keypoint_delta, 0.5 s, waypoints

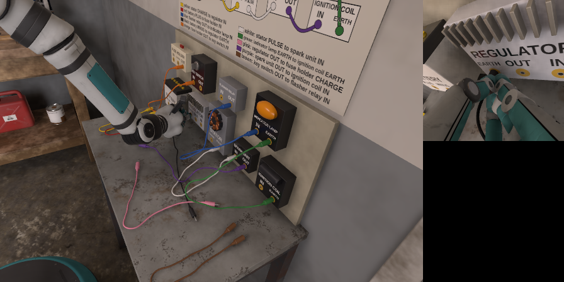R -68 487 801, 43 30 85, -3 95 -32, 0, tips 0 -6 148, 9 1 151, -2 5 149, -7 11 147, -13 -7 147. Base. Camera 553, 3 59 80, 100 -5 0

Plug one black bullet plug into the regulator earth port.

R495496491500497501500505498t500496499i503495498m508505500r502496500l504504499 B500500500
